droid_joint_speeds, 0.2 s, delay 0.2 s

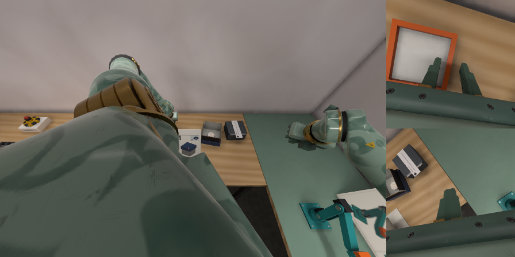R joints 76 -6 -82 65 -146 82 11, 529 139 1113, 36 28 -89, 61 -79 0, 0. L joints 18 84 -83 80 37 -25 -56, 201 676 865, 18 38 -91, 90 -43 0, 36. Torso joints 495. Base. Head 63 51. Camera 60 68 1528, 29 56 -78, 89 -46 0

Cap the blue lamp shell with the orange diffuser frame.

[0.00, 0.01, 0.00, 0.01, 0.00, 0.00, 0.00, 1.00, 0.23, -0.21, -0.35, -0.28, -0.16, 0.12, 0.17, 0.67, -0.001, 0.000, 0.000, 0.00, 0.00, 0.00]
